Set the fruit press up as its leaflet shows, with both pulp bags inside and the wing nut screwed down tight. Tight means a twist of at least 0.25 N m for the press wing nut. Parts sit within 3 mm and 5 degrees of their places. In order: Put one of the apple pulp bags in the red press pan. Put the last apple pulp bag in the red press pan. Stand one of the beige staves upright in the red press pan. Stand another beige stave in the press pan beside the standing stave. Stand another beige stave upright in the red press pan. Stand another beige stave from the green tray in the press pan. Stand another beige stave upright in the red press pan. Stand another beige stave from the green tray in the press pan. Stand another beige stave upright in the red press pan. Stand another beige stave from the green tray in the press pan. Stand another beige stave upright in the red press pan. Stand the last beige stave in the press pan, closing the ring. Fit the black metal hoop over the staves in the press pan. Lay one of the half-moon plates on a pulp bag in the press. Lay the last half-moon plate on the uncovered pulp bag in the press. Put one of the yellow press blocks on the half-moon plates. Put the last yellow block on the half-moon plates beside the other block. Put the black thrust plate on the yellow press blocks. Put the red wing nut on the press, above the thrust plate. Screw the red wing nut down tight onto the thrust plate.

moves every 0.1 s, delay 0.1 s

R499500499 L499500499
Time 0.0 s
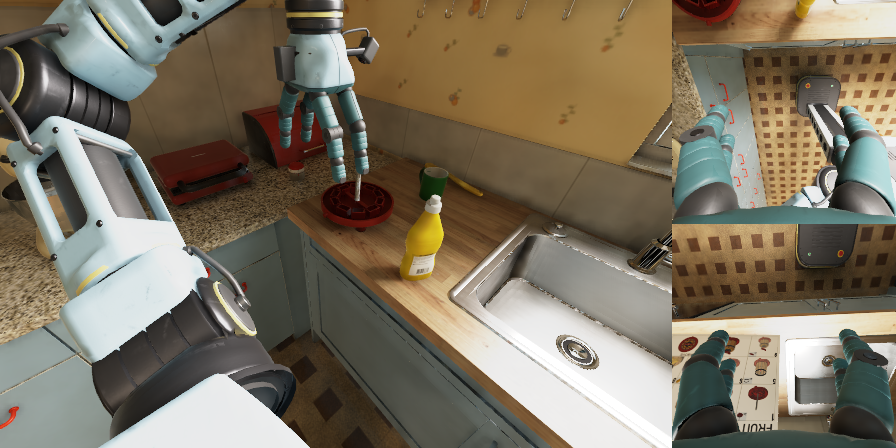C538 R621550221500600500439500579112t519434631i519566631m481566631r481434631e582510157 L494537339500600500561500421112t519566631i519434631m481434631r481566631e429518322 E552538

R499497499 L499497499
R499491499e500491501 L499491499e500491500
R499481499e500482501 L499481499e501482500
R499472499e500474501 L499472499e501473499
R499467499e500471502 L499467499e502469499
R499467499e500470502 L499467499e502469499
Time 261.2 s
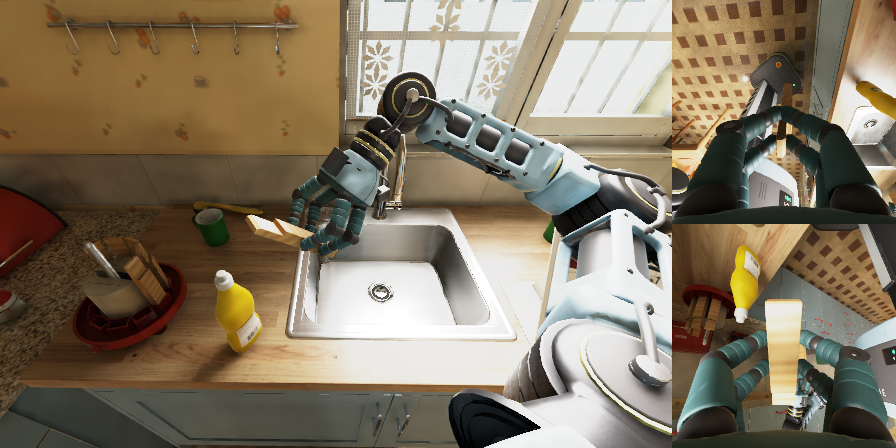C540 R490565323442571461556501417026t519479630i519521630m481520630r481479630e590553320 L420566255520598495508504600000t519502630i519493630m481488631r481507630e385531188 E466540

B523529497
B530539496
B534545495
B536547495
B535545495
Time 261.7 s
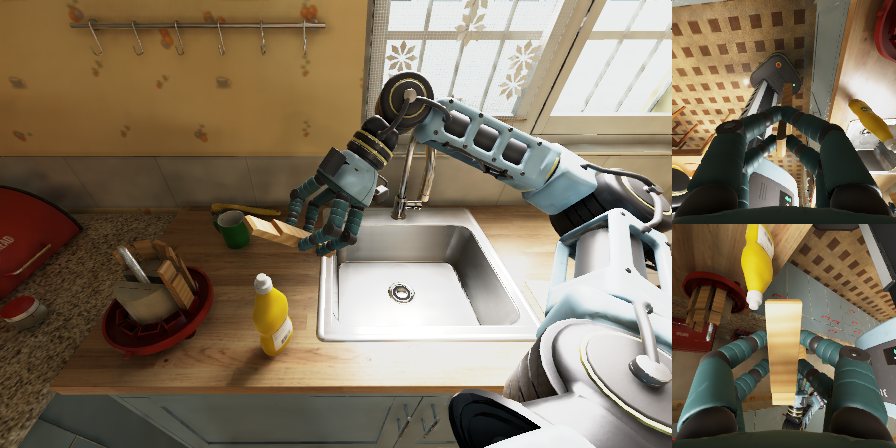C540 R489565322442571461557501418026t519479630i519521630m481520630r481479630e588553320 L419566255520598495508504600000t519502630i519493630m481488631r481507630e385531187 E466540

B531540496
B524531497
B516520498
hold
hold
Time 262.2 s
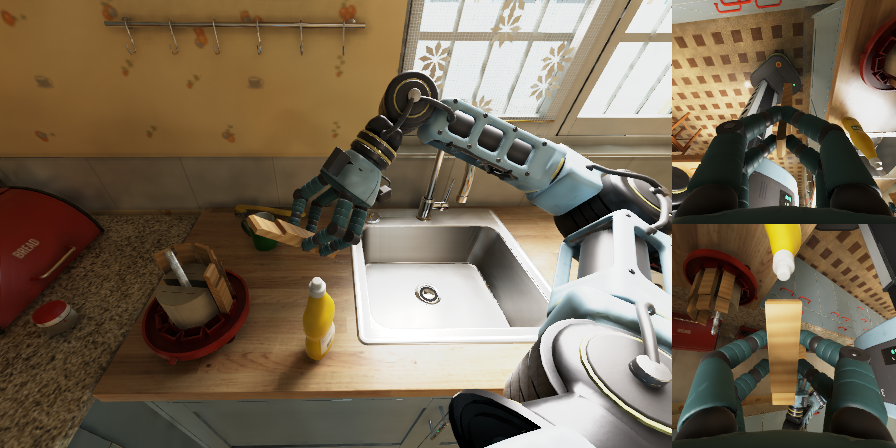C540 R491565322442571461556500417026t519479630i519521630m481520630r481479630e593552319 L421566255520598495508504600000t519502630i519493630m481488631r481507630e388531187 E466540

hold
hold
hold
hold
hold
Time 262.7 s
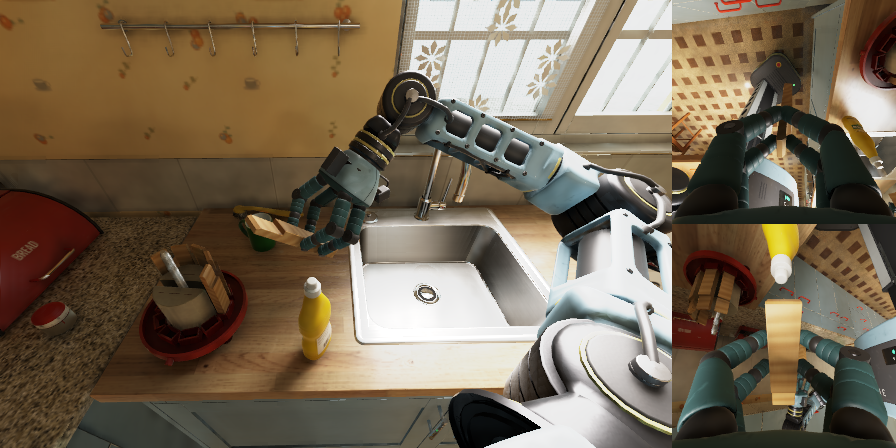C540 R490565323442571461557501418026t519479630i519521630m481520630r481479630e589553320 L420566255520598495508504600000t519502630i519493630m481488631r481507630e385531188 E466540

hold
hold
hold
hold
hold
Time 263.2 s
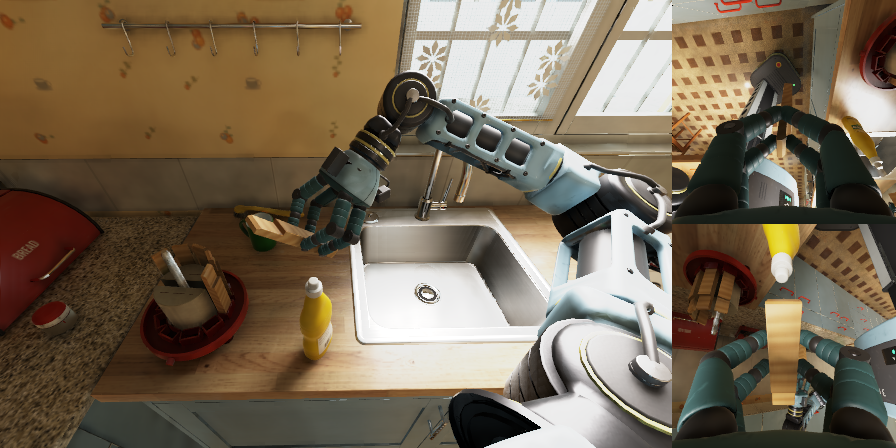C540 R490565323442571461556501417026t519479630i519521630m481520630r481479630e589553320 L420566255520598495508504600000t519502630i519493630m481488631r481507630e385531188 E466540

L498500505500497500500
L497499512500492501500
L494499526500484502500
L490499540499476503500
L485499557499467503500
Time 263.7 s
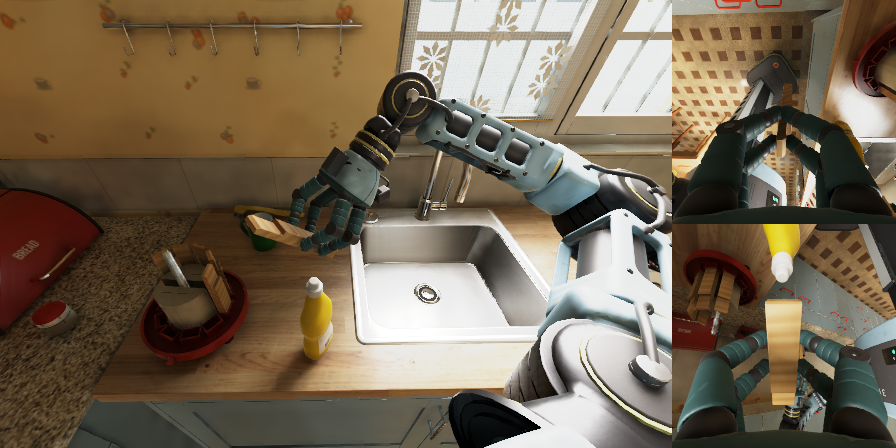C540 R490565323442571461556501417026t519479630i519521630m481520630r481479630e590553320 L419566260519598496498504600000t519502630i519493630m481488631r481507630e385530190 E466540

L481499570499460504500e510476549
L479499579500455503500e514476555
L477499582501453503500
L477498584502451503500
L477498584502451502500
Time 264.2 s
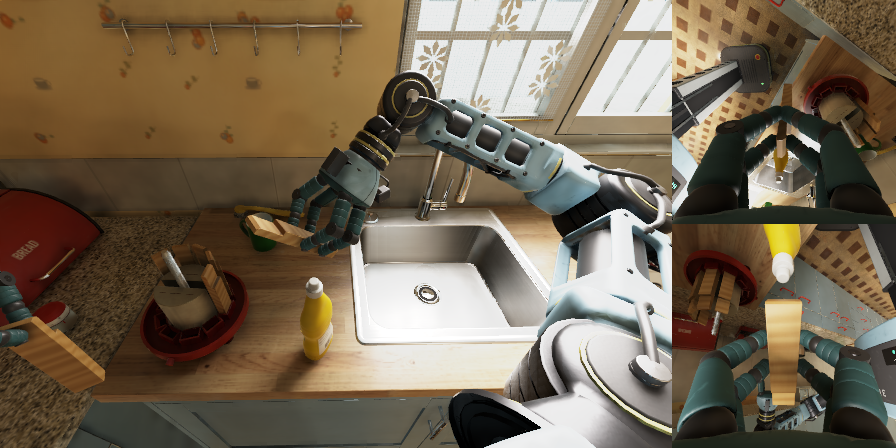C540 R490565323442571461556501417026t519479630i519521630m481520630r481479630e590553319 L411565289516599503445506583000t519502630i519493630m481488631r481507630e389521209 E466540

L477498584503450501500
L478499584503451500500
L479501580504452499500
L481505572504456499500
L487517556504466499500
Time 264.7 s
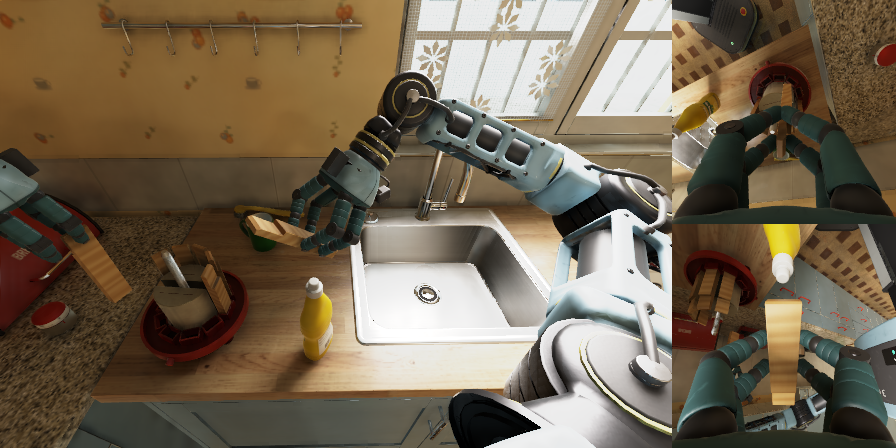C540 R490565322442571461556501417026t519479630i519521630m481520630r481479630e590553319 L401565322510599513405506532000t519502630i519493630m481488631r481507630e401521236 E466540

L492530538504477500500
L498543521
L501551508
L503556501502498500500
L503556498501499500500e490515498
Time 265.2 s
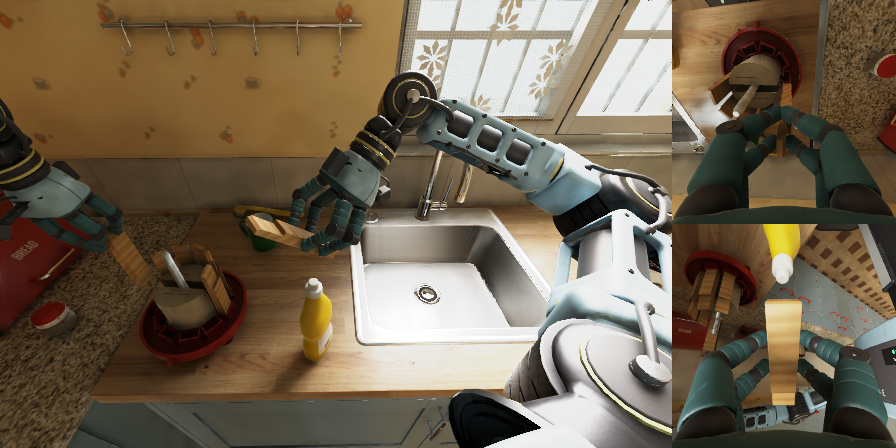C540 R490565322442571461556501417026t519479630i519521630m481520630r481479630e590552319 L399579335507598518400505507000t519502630i519493630m481488631r481507630e408529249 E466540

L504548498
L503536498
L503522498
hold
hold
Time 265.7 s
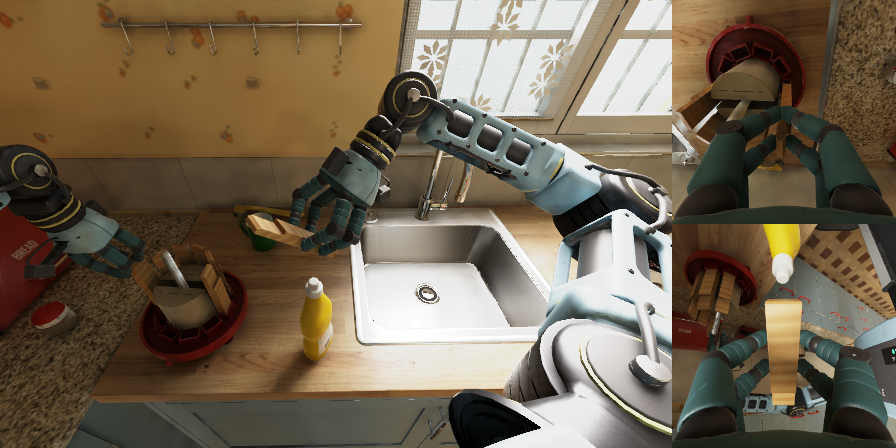C540 R490565322442571461556501417026t519479630i519521630m481520630r481479630e590552319 L400595335507598518400505506000t519502630i519493630m481488631r481507630e405534249 E466540

hold
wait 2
L501500497500500501500
L503500496501499502500
L503502496
L502504497
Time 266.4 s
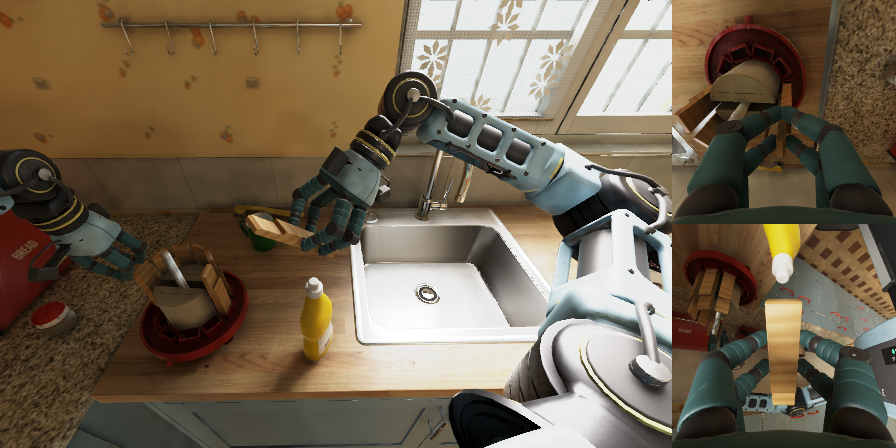C540 R490565322442571461556501417026t519479630i519521630m481520630r481479630e590552319 L401596335506598519400505506000t519502630i519493630m481488631r481507630e404534248 E466540

L500506498500500500500
L499507498
L499507498
L500507498
L500507498
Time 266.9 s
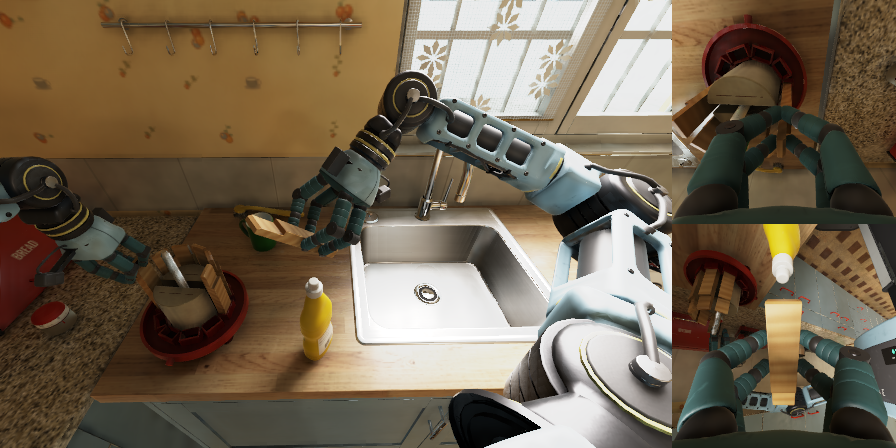C540 R490565322442571461556501417026t519479630i519521630m481520630r481479630e590552319 L401598335505598519400504506000t519502630i519493630m481488631r481507630e404534248 E466540

L500507498
L500507498
L500507498
L500507498
L500507498
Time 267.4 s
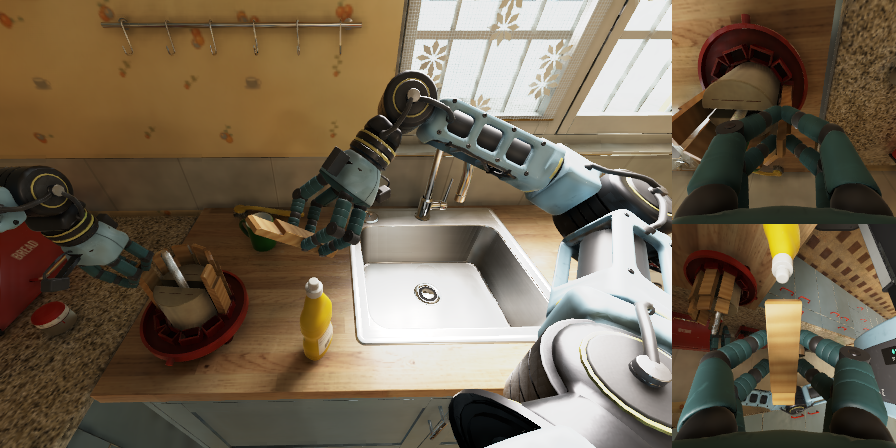C540 R490565322442571461556501417026t519479630i519521630m481520630r481479630e590552319 L401602335505598519400504506000t519502630i519493630m481488631r481507630e404536249 E466540

L500507498
L500505498
hold
hold
hold
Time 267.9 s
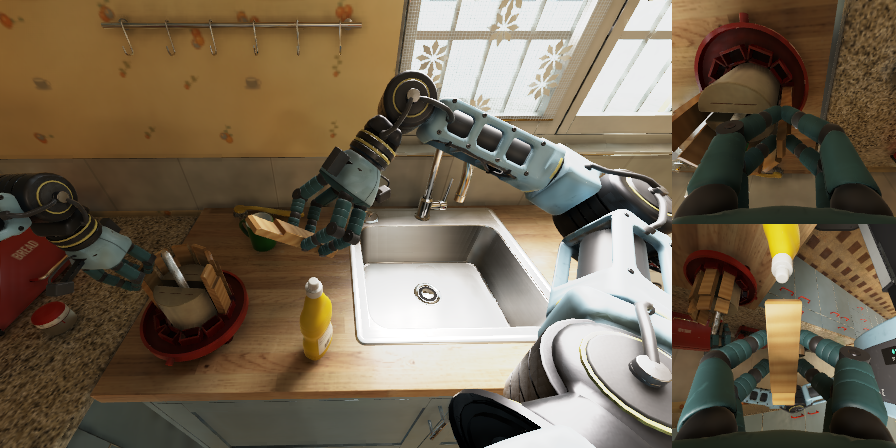C540 R490565322442571461556501417026t519479630i519521630m481520630r481479630e590552319 L401604335505598519400504506000t519502630i519493630m481488631r481507630e403536249 E466540

R491497495 Lm500534478
R480494490 Lt500485490i500526482m500528483r500474482
R462489483501500500500 L500501498t500501497i500508494m500512494r500492494
R449486478 L499500498t500514501i500491500m500496500r500509500
R449486477 L499492498t500516502i500487502m500492501r500512501
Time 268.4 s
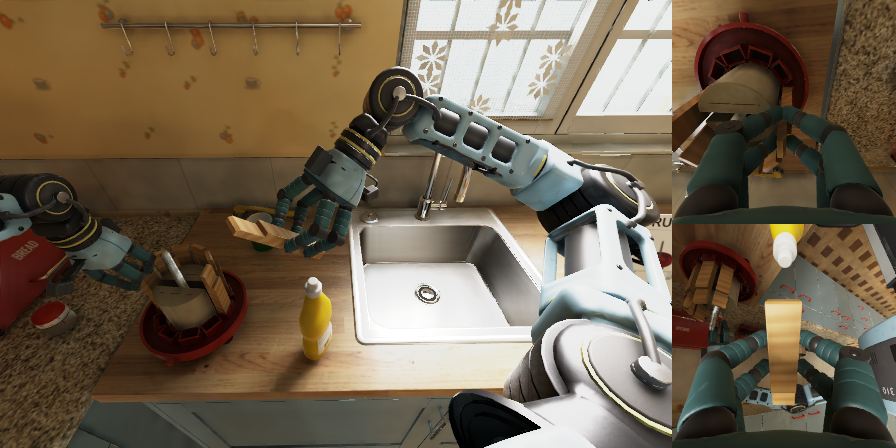C540 R485563320442571461557501418026t519479630i519520630m481520630r481479630e585552322 L401604335505598519400504506000t519504629i519493630m481488630r481508630e403537249 E466540

R459489480 L500482497500501500500m500491501r500512501
R475492486 L505468494501507500500i500492501m500494501r500508501
L511457490501517499500t500505500i500493500m500494500r500506500
L521452483503533499500t500506500i500493500m500495500r500505500
L529450478506547498500
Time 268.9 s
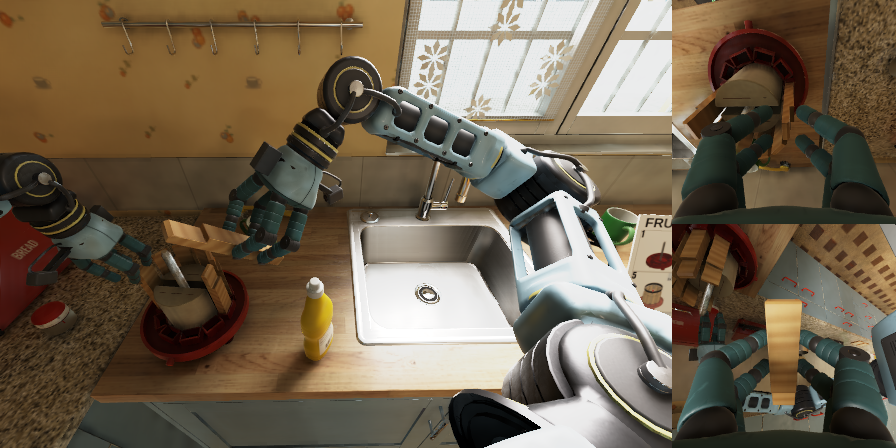C540 R471560314442572461557501418026t519479630i519520630m481520630r481479630e573551329 L403596334506598519401504512024t519520631i519480631m481479631r481521631e403533247 E466540

L535449473509558498500
L537448470512564497500
L539447469515567497500m500499500
L540447468517567497500e488494479
L541446468521567497500
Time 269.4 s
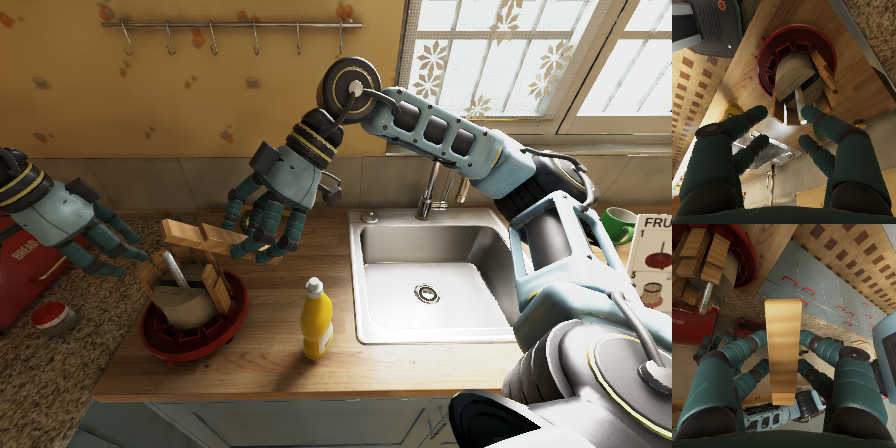C540 R471559314442571461557501418026t519479630i519520630m481520630r481479630e573551329 L417574324526595520443498582034t519525631i519475631m481475631r481525631e397527237 E466540

L541446468523566497500
L540447468527565497500
L540448468529563497500
L539449469531561496500
L538452471532557496500
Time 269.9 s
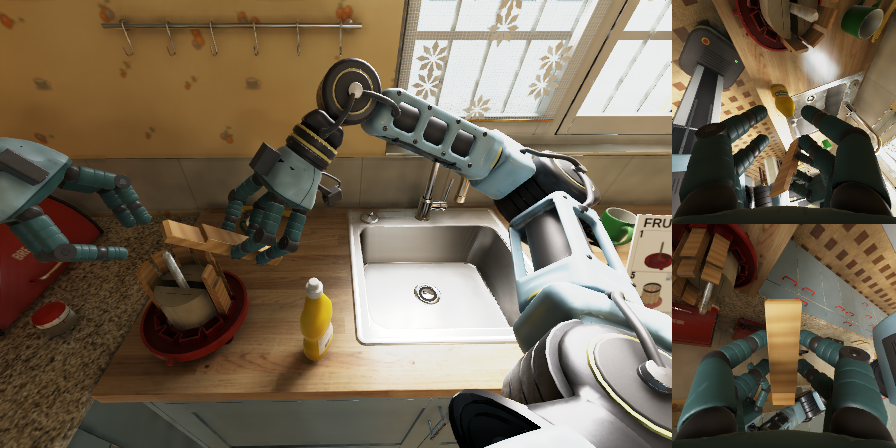C540 R471560314442571461556501417026t519479630i519520630m481520630r481479630e573551329 L434553312546587519525467591034t519525631i519475631m481475631r481525631e393527230 E466540

L534461477529549496500e498504499
L531474484525540497500
L529493494517526498500
L529508503509514498500
L526517508
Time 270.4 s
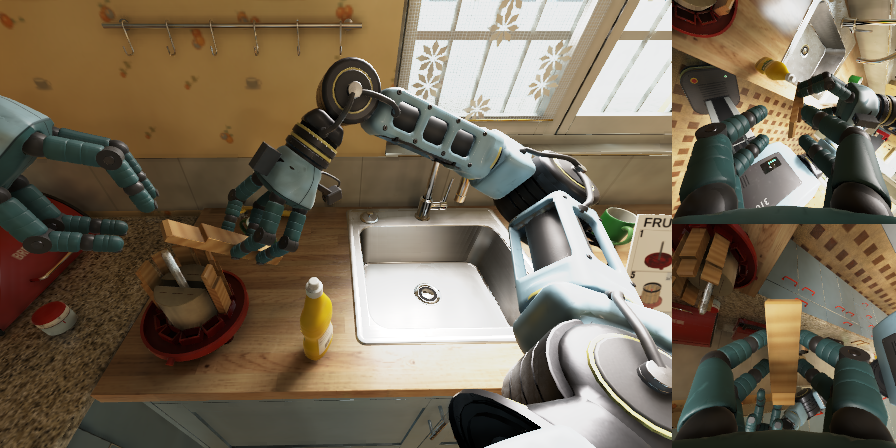C540 R470559314442571461556501418026t519479630i519520630m481520630r481479630e572551330 L447541306559579517565441547034t519525631i519475631m481475631r481525631e392528229 E466540

L521518509t500495500i500505500m500505500r500495500
L513513506
L507508502t500495500i500505500m500505500
Lt500495500i500505500m500505500r500495500
Lt500495500i500505500m500505500r500496500
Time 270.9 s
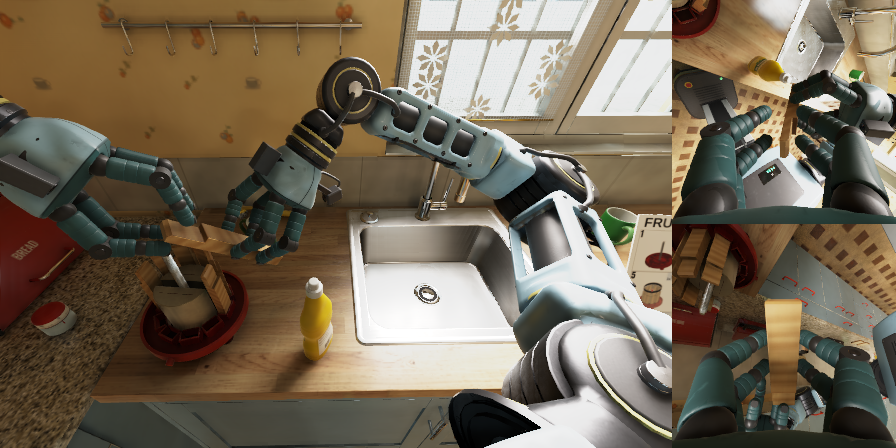C540 R471560314442571461556501417026t519479630i519520630m481520630r481479630e572551329 L454547308561578516566439545024t519520631i519480631m481480631r481520631e393530232 E466540

Lt500495500i500505500m500505500r500496500
Rm500466482r500536480 Lt500495500i500505500m500505500r500496500
Lt500495500i500505500m500505500r500496500
Lt500495500i500505500m500505500r500496500
Lt500495500i500505500m500505500r500495500
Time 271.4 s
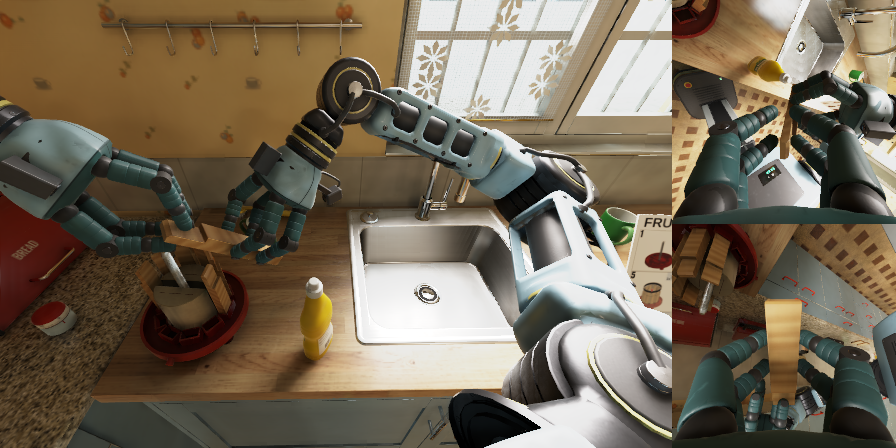C540 R471560314442571461556501417026t519479630i519520630m481520630r481479630e572551329 L454547309561578517566439545009t519512631i519487631m481487631r481515631e393531233 E466540

Lt500495500i500505500m500505500r500501500
Lt500495500i500505500m500505500r500501500
Lt500496500i500505500m500500499
Lt500497499i500504498m500505498r500493498
Lt500491495i500515492m500516492r500481493
Rt500511497i500481493m500482493r500520492 Lt500482489i500527482m500528483r500470484
R500499499t500499500i500500501m500500499r500501500 Lt500478485i500533476m500534476r500464477
